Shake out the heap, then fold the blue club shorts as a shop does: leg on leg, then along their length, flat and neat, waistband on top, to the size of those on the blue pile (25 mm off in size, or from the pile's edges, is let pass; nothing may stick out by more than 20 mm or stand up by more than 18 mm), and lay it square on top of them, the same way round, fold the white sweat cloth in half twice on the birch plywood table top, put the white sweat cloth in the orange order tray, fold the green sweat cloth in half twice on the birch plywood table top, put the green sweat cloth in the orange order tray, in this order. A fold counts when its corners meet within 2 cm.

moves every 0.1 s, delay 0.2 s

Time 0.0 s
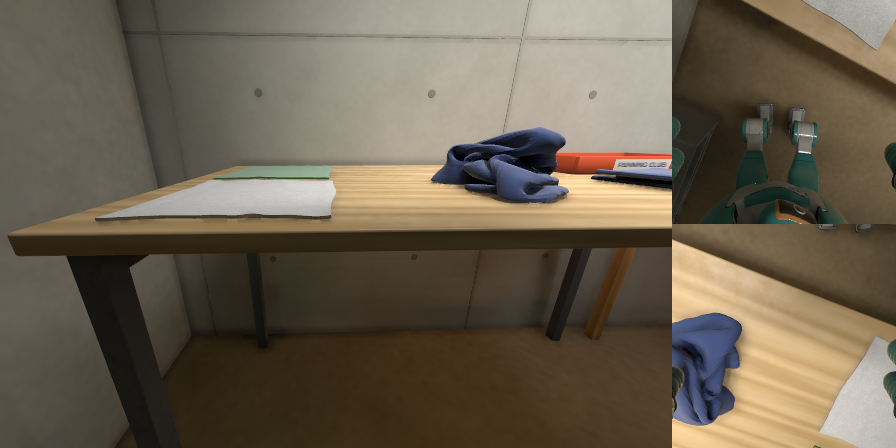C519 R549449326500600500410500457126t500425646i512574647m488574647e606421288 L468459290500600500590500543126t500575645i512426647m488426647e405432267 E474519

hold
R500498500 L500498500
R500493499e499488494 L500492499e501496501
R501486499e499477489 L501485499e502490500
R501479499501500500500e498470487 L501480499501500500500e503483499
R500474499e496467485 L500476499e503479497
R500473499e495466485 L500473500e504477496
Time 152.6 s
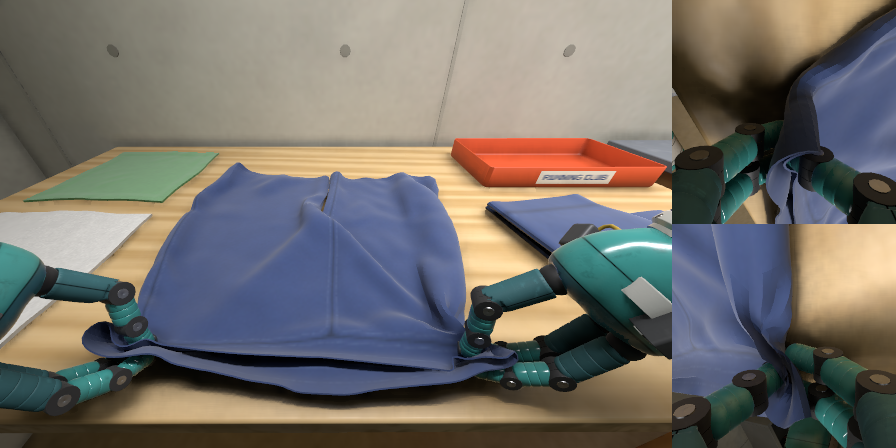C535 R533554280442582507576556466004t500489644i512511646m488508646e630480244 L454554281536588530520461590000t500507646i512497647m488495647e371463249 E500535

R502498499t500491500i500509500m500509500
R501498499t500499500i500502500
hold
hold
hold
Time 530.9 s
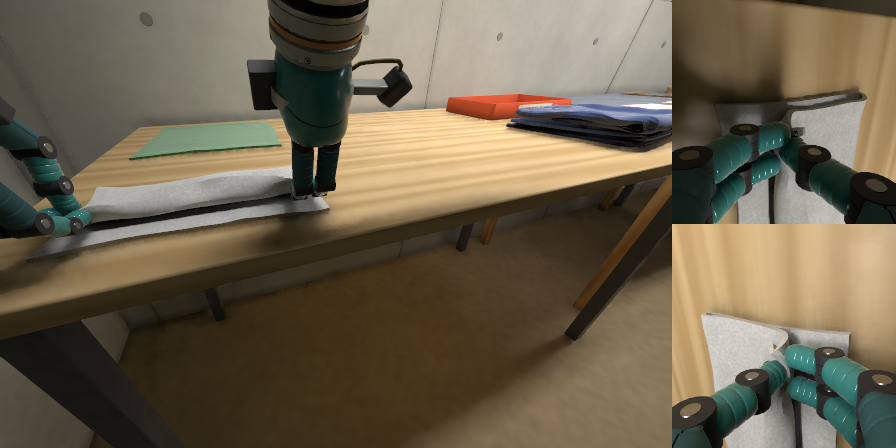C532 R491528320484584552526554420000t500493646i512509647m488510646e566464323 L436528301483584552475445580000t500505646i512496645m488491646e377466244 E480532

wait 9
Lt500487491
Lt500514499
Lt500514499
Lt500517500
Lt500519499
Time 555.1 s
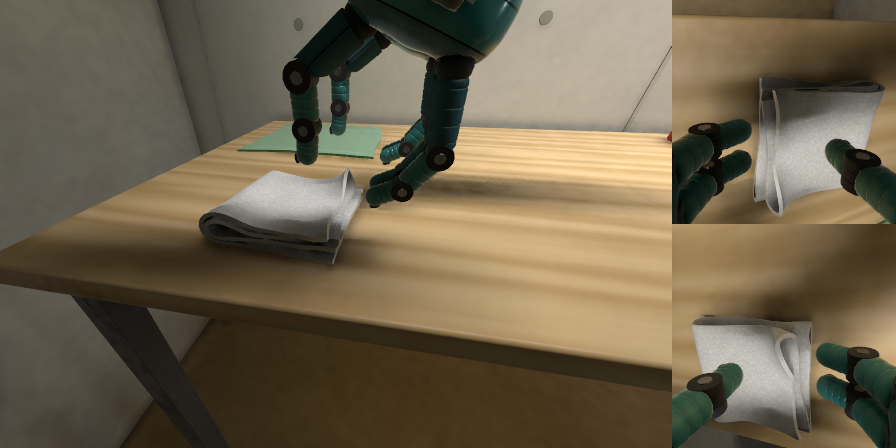C531 R506519323466594502590533473066t500457646i512540647m488540647e600461309 L500519298469594515409466523066t500543646i512460647m488461647e445449283 E480532

R475498505498499488500 L475499505496501488500
R477501504498500488500 L476501505496501488500
R478503504498499488500 L478503505496501489500
R479509503498499488500 L480510504496500489500
R482516503498499489500 L483516503497500489500
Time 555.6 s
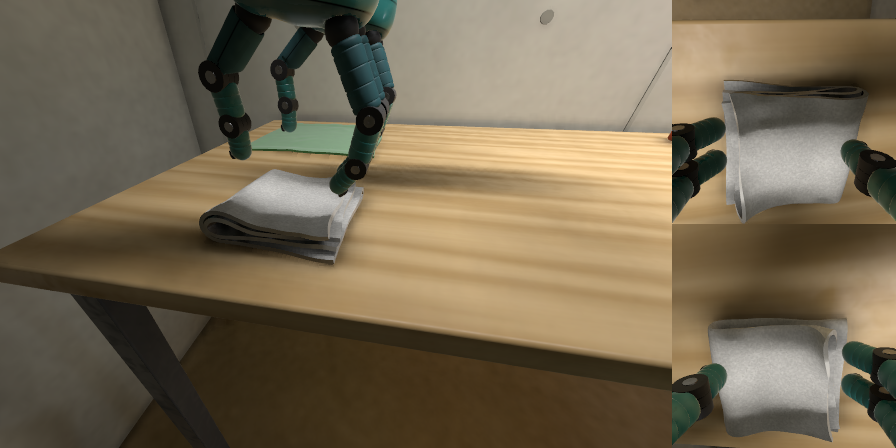C531 R494518326488599497596511473074t500454646i512545647m488546647e576460320 L487518301490599508404489526074t500546646i512455647m488455647e421452280 E480532

R491519502499500493500 L491519502499500493500
R500520501 L500519501499500497500
R507517499 L506517499
R508513499 L507513498
R504507499500500500500 L504507499
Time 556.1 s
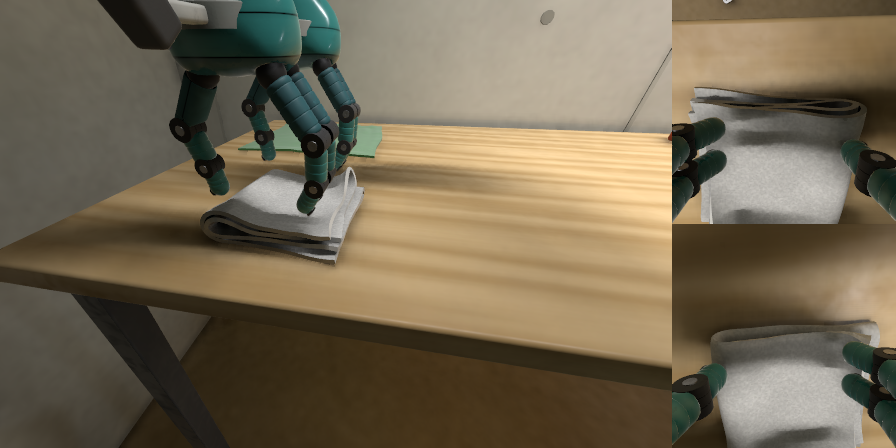C531 R491527327499600495596500473074t500454646i512545647m488546647e566465322 L484527302502600505404500527074t500546646i512455647m488455646e412460278 E480532

R501503499
hold
hold
L500501500
R500502500 L501502500
R501504500 L501504499
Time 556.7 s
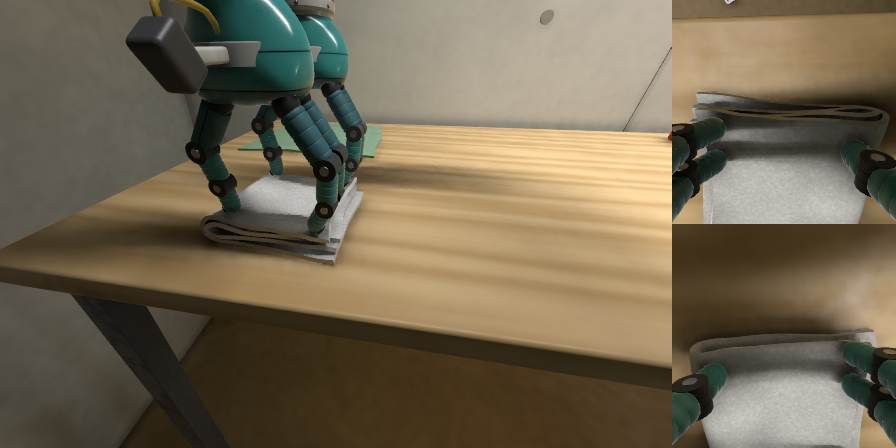C531 R492529326499600495596500473074t500454646i512545647m488546647e567465322 L485530302501600505404500527074t500546646i512455647m488455646e413462278 E480532

R501506500 L501505499
R501506500 L501506499
R501506500 L502506500
R501506500t500499500 L502505500
R501506500 L502505499
